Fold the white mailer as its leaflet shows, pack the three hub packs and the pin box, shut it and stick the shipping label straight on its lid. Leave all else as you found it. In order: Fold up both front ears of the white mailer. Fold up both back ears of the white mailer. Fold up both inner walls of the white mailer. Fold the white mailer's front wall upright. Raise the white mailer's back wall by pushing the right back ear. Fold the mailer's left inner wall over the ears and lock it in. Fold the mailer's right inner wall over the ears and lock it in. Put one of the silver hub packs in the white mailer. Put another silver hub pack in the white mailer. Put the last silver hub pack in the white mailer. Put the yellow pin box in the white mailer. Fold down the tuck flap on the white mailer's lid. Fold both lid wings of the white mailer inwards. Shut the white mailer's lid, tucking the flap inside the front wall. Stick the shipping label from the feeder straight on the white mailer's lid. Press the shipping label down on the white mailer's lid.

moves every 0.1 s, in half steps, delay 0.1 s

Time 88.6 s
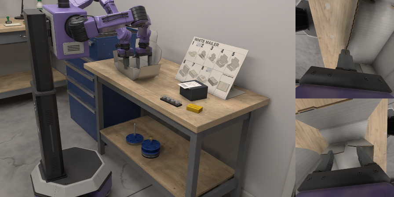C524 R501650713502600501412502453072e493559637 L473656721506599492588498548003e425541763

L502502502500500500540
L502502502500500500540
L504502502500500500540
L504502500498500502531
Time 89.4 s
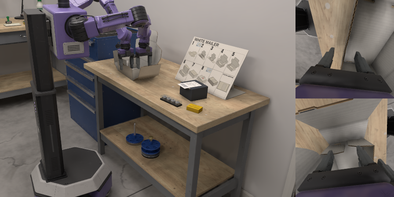C524 R501650713501600501412501453072e493559638 L473656721506599491588499548064e425541763

Le509468447
L502502500e511458427
Le509460425
Le507466427
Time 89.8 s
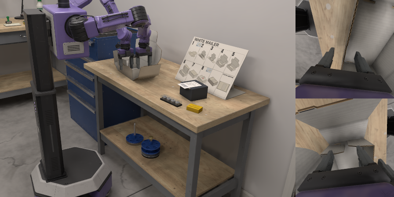C524 R501650713501600501412501453072e493559638 L473656721505599491588500548064e426537757

Le506472431
Le504478433
L504494502e499480444
L502474502e487472465
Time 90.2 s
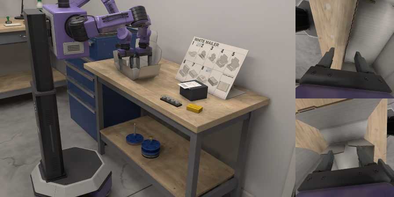C524 R501650713501600501412501453072e493559638 L473656721505599491588500548064e427532745

L499448510500496500500e469458487
L491420529500482496500e444436503
L481406556501466492500
L470414585503446486500
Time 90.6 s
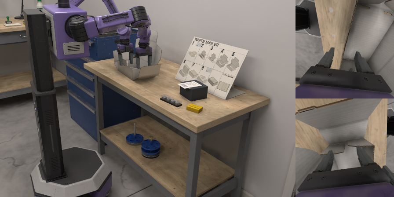C524 R501650713501600501412501453072e493559638 L472646723507599492585498552064e422525740

L462432606504434484500
L459446618504426482500
L462452626504424482500
L466460634504424480500
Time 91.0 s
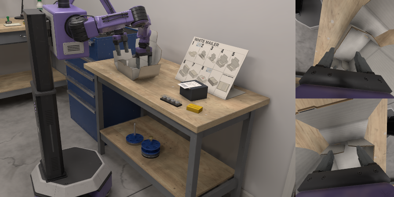C524 R501650713501600501412501453072e493559638 L465634740520598499559489580064e408513741

L473470643506426479500
L480482649506428481500
L486492654506432483500
L490496656506434483500
